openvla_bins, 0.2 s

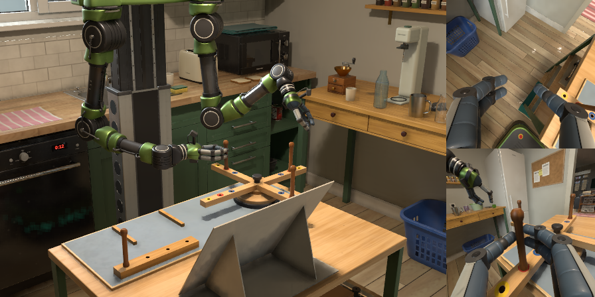R 4 13 2035, 100 2 -9, -10 35 -93, 9, tips 0 -15 145, 12 12 146, -12 12 146. L 340 -93 2160, 54 83 11, -31 32 -90, 43, tips 0 31 146, 12 -30 146, -12 -30 147. Base. Camera 847, 0 -94 -34

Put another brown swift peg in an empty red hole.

128 127 128 128 128 128 18 128 122 130 128 132 130 128 133 130 128 128 128 128 128 128 88 128 128 128 128 128 128 128 128 128 128 128 128
